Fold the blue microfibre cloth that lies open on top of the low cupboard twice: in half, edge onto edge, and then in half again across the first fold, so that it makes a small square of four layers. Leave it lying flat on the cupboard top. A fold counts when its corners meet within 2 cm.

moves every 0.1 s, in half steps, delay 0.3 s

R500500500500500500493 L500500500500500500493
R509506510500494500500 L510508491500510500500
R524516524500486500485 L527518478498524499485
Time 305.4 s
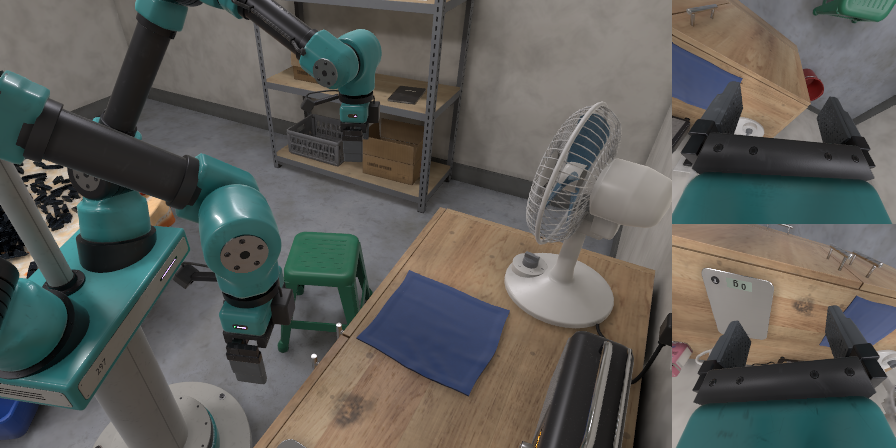C537 R467626349501600500518500598094 L503617470500600500517500598094

R538524537501478498500 L540530465498540499500
R545530545501470498492 L545536460498552499492
R545532545501466498500 L542540459498558499500
R542532544503464495493 L540540459498562499493
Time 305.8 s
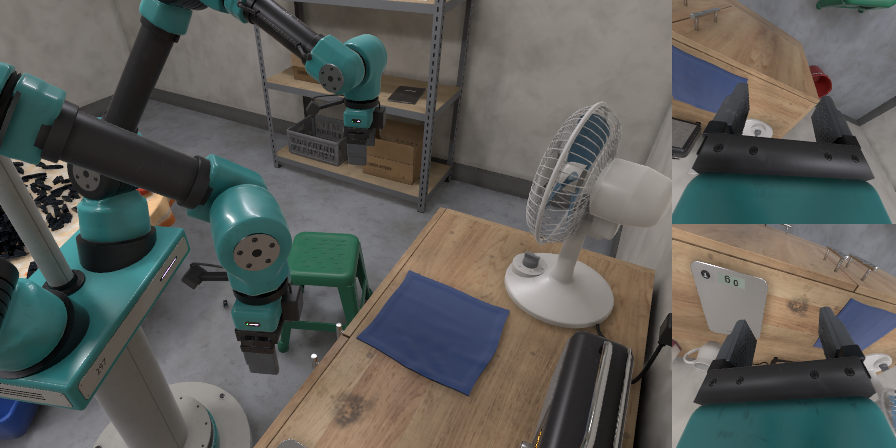C537 R472629354501600500508500600078 L509621466500600499535501594079

R539530541503464495500 L534538461496564499500
R538530539501464498493 L531538464495564497493
R536530537501464498500 L529538464497562497500
R536532537503464495493 L527540463497562497492
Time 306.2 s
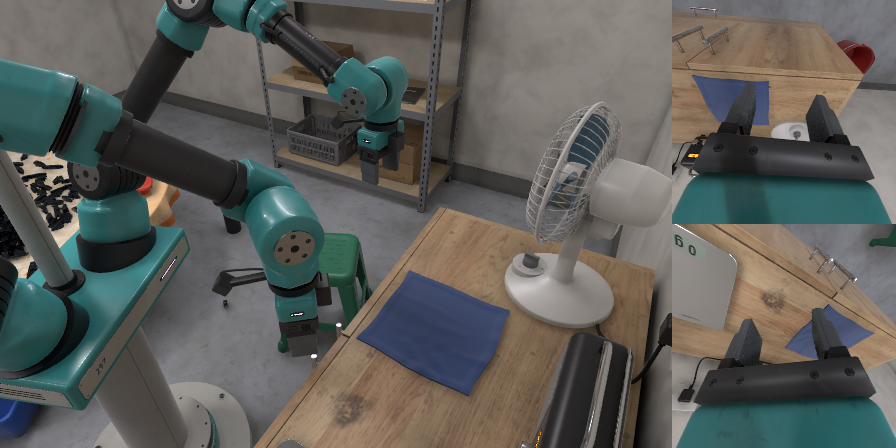C537 R482636363504600502481499598063 L517630457499600496573503568064

R537534539503464495500 L525540464496564499500
R534532538501464498492 L521540465496564499493
R534534538501464498500 L521544465497564497500
R535538540501464496492 L520546463497564497492
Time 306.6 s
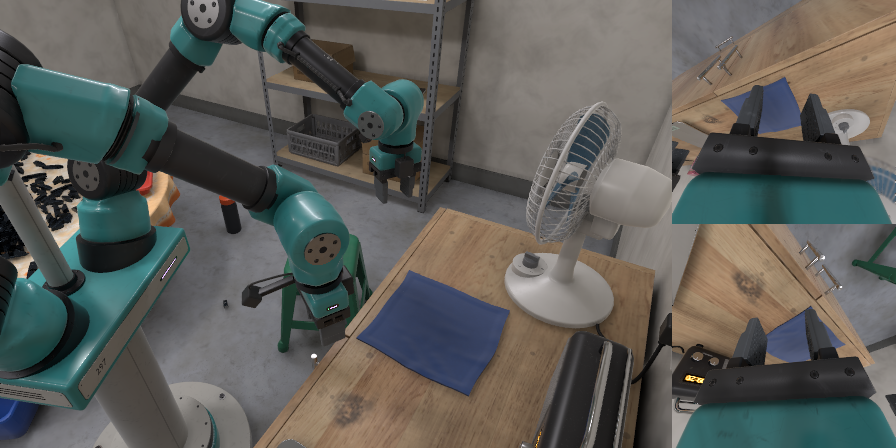C537 R490643372505600504454499589049 L523638449498600493597503526048

R537542541503464495500 L520552461496562499500
R540546545503464497500 L517556458496562499500
R541548546501468498500 L514558456497558497500
R539548547501472498500 L512560457497550497500
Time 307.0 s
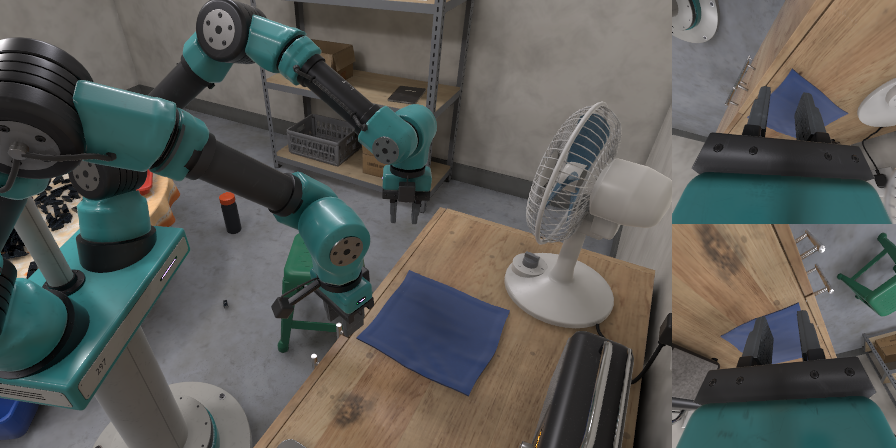C537 R497651381506600507431499573033 L528649441496600492597502477033

R532542539501482498500 L510554464498530499500
R525536530 L506544471500512500500
R516522520 L503528482500502500500
R509508508 L502512491
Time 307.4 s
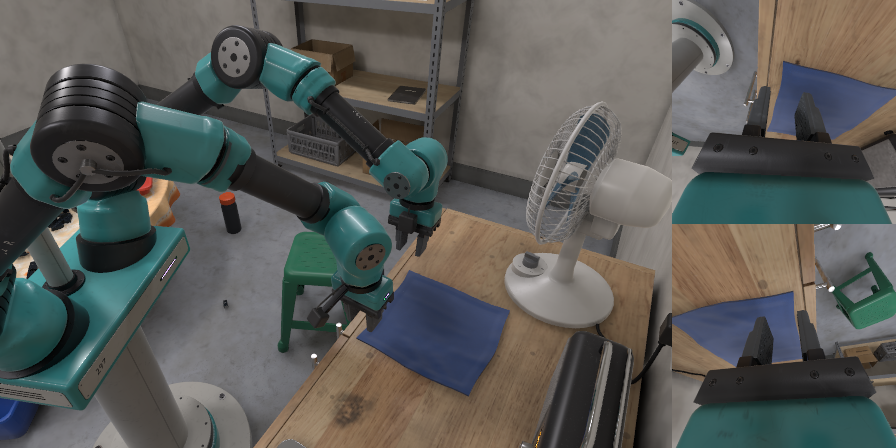C537 R506662391505599509418499557033 L531662432494599491583500444033

hold
hold
R498502501 L500504500
R496518499 L498520499
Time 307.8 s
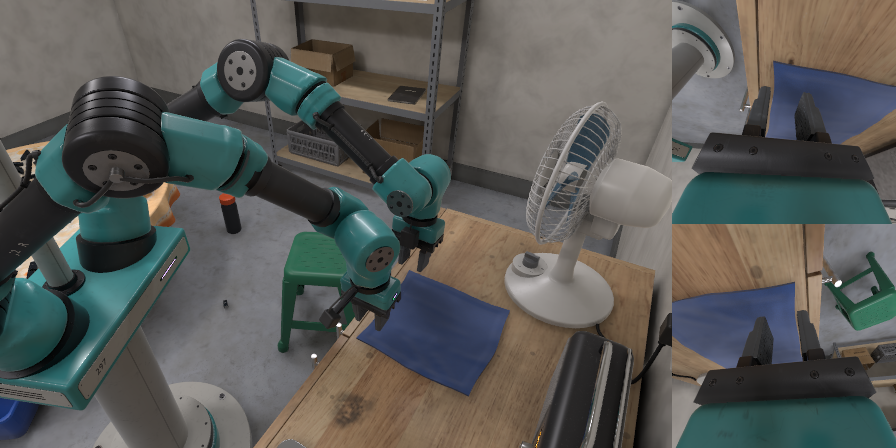C537 R508664393506599509418500557033 L531665429494599491582500443033

R493534498 L496536499500502500500
R493538498 L496542499
R498532499 L498538499
R500526500 L500528500
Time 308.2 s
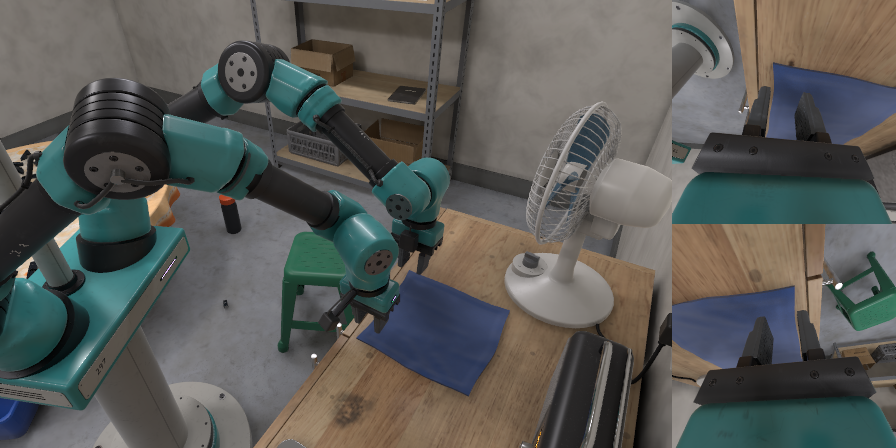C537 R507668393506599509418500557033 L530670429494599491582500443033

R500522500 L500522500
L500512500
hold
R498502501
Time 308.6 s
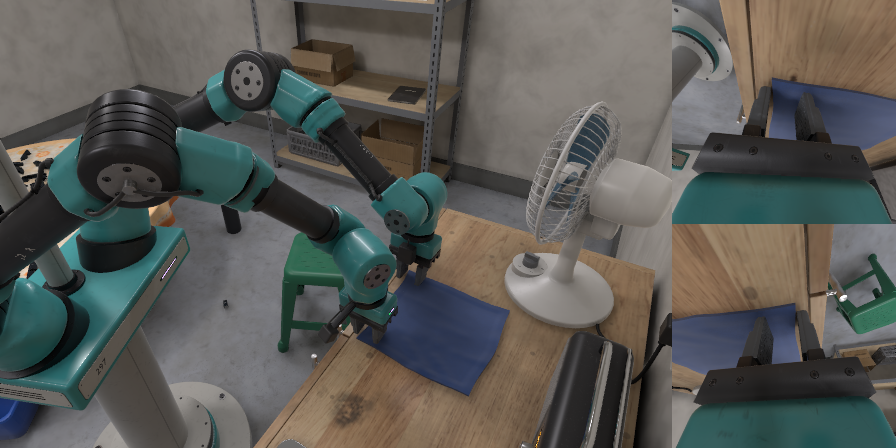C537 R507674393506599509418500557033 L530676429494599491582500443033

hold
R500502500
L500502500
R500506500 L500506500
R500508500 L500508500
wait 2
R503506497500500500492 L503506497500500500491
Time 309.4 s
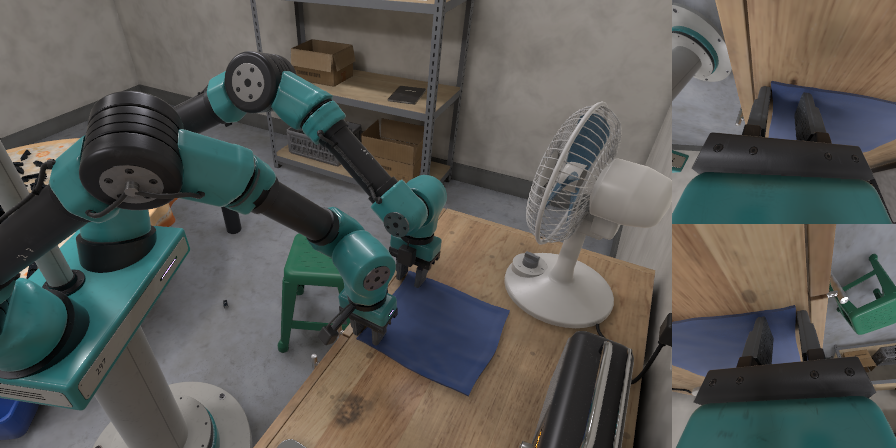C537 R507675393506599509418500557032 L530677429494599491582500443033

R507506494500500500490 L505506496500500500490
R507506494500500500490 L507506494501500502490
R505506496501500502490 L507504494501500502490
R507504496502500501490 L508504493498500501490
R507506496502500499493 L507506496498500501493
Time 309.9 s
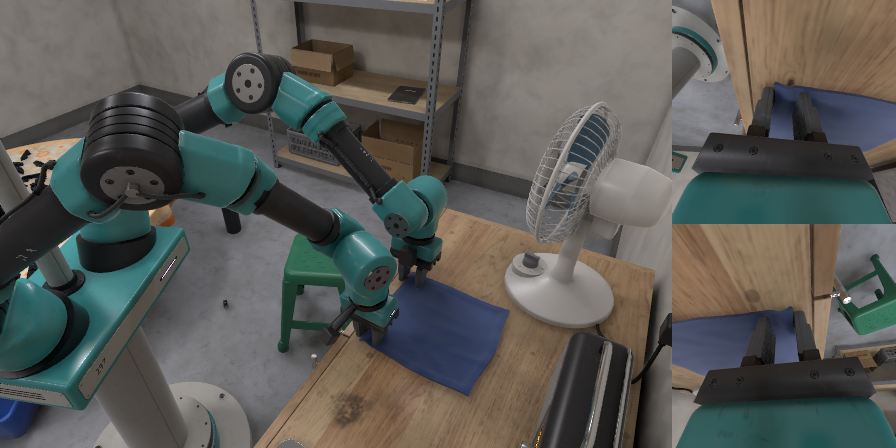C537 R508675392506599508418501557021 L531677428495600492582500443022

R507506496500500500494 L505506496500500500494
L503506497
R503506497 L504506499
R500502500 L500502500
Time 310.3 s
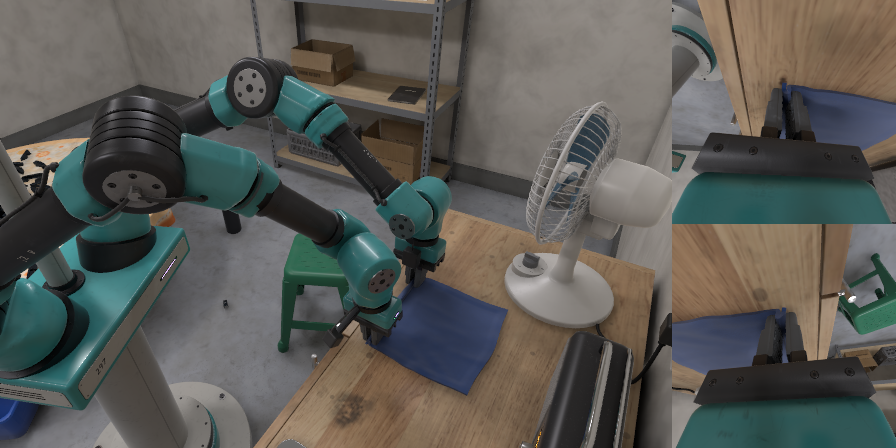C537 R509675391506599508418500557007 L533677427494599491582500443007

R490488507 L490488507
R478472517 L478472517
R466456525 L466456527
R458448529 L459450531
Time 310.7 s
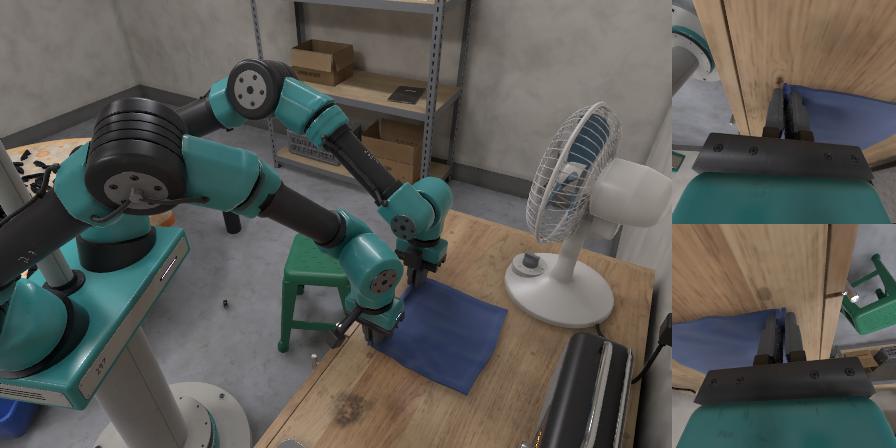C537 R509674391506599508418500557008 L533676427494599491582500443007

R458444529499500498500 L458444529
R474448518 L472446519498500499500
R510458493498500499500 L508456493497500497500
R545470468497500497500 L545470468
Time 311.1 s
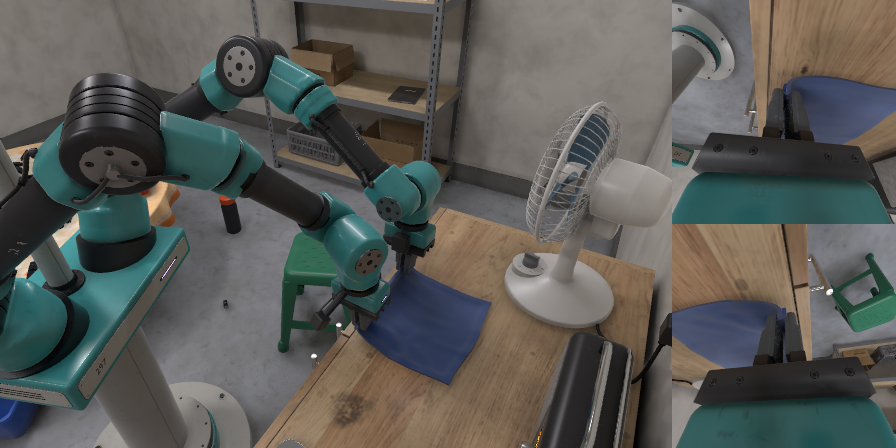C537 R502664397507599508418501557007 L525667433495599491582500443007

R557486458 L557484458499500498500
R550492464499500498500 L550492464499500496500
R530498481 L530498481
hold
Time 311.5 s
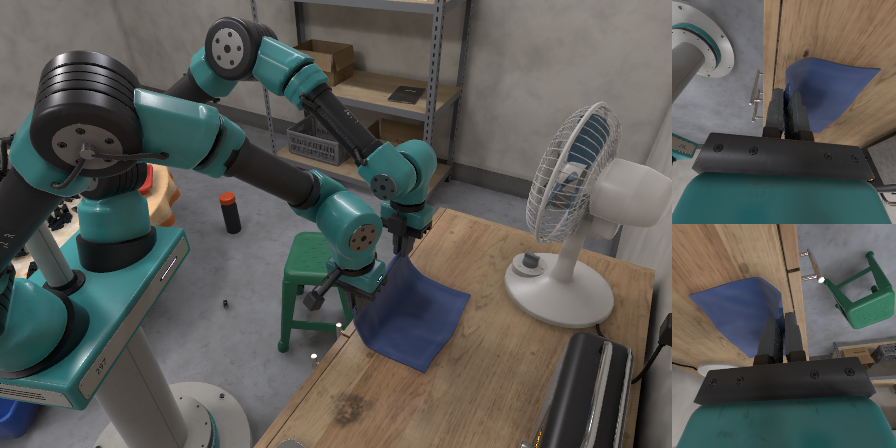C537 R506656394509599507418503557007 L529658429496599490582497443007

hold
hold
hold
hold
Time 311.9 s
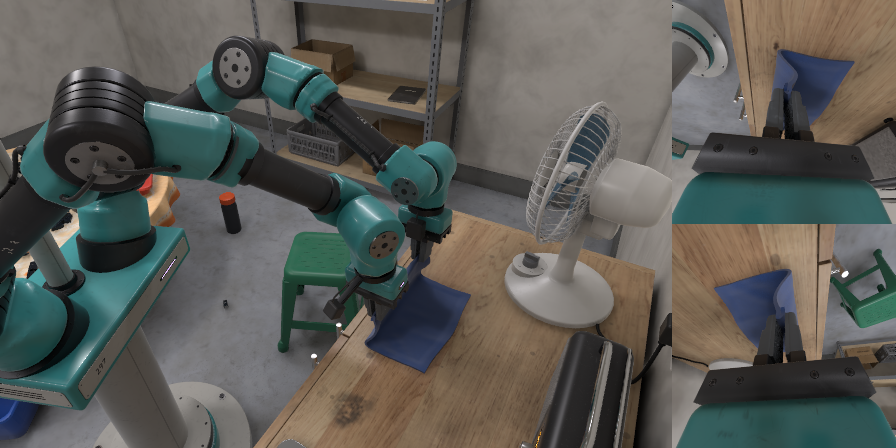C537 R511656390509599507418504557007 L534658426498599489582496443007

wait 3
R503500497 L503502497
R513506488498500499500 L513506488498500499500
R524516476497498497500 L526514476498498499500
R533524471 L535524469497498497500
R537530468499498496500 L537532468499498496500
